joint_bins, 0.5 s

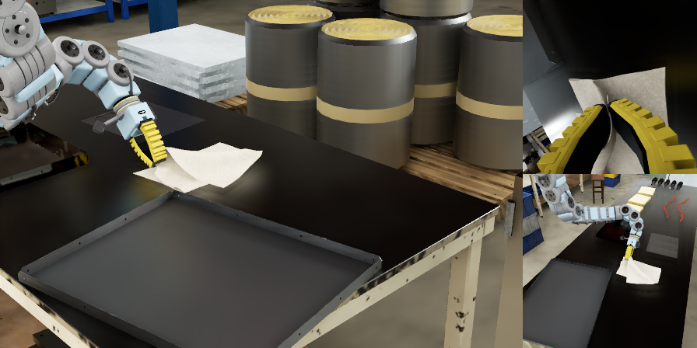R joints -9 7 -29 17 -97 -38 12, 513 126 31, 1 -70 -71, -1 71 -71, 0. Torso joints 288. Camera -415 -1233 729, 61 67 -41, 73 -68 -2

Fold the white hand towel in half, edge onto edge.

128 128 128 128 128 128 128 0 128
